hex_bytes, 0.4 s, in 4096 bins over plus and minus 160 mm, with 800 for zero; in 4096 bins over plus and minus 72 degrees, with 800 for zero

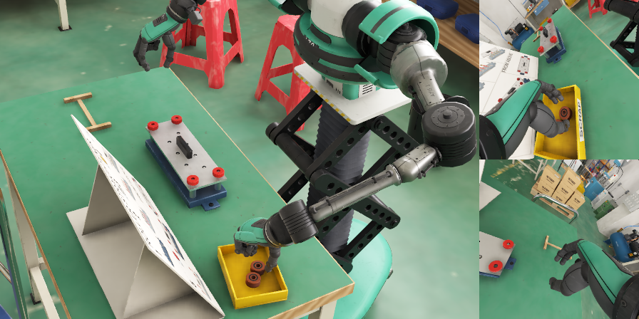R -174 883 1497, 0 100 0, -97 0 -24, 36, tips 15 22 124, 24 72 125, 6 73 125, -10 40 66, -22 39 60. L 90 1014 946, 0 100 0, 64 0 -77, 43, tips 15 -18 124, 24 -75 126, 7 -77 125, -10 -40 63, -21 -39 57. Base. Camera 1053, 3 62 78, 100 -5 0

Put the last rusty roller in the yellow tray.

800800800800800800A0280080080080080080080080080080080080080080080091783D5D07FF7FA7419158008008008008008008008008008007FF81B7FA7FF80E800800800
